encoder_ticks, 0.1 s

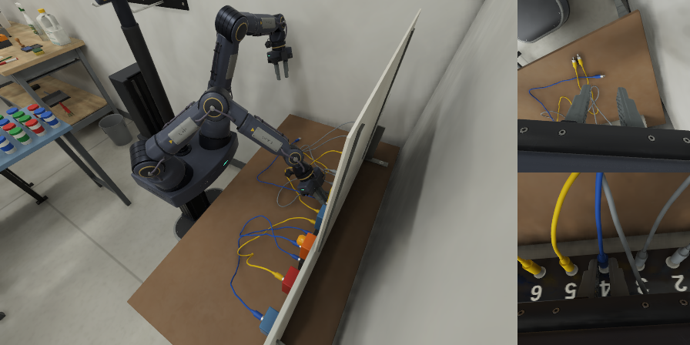R joints -50 73 -38 71 -11 20 47, 656 69 888, 63 -1 -77, 1 100 0, 12. L joints -30 23 -119 96 -146 -83 58, 234 518 1084, 25 -14 -96, 50 86 0, 34. Torso joints 513. Base. Camera 753 -469 1652, -39 53 -76, 85 53 -6
1484,2879,1620,2860,1922,2275,2577,12,1707,2305,695,3142,389,1100,2705,34,513,0,0,2048

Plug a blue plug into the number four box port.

1502,2889,1624,2827,1922,2283,2570,0,1708,2305,698,3141,389,1100,2707,34,513,0,0,2048
